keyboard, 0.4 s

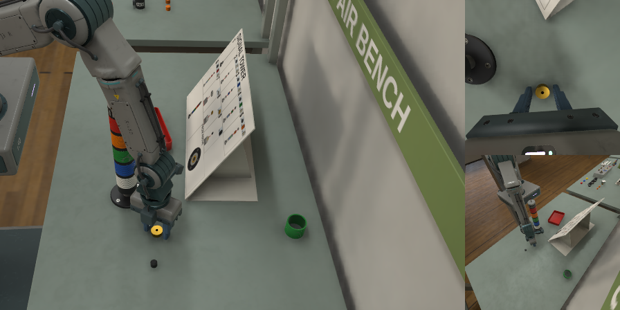R -95 987 689, 0 100 0, 92 0 -39, 43. Base. Camera 1000, 7 72 70, 100 -9 0

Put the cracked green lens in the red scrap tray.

> r13
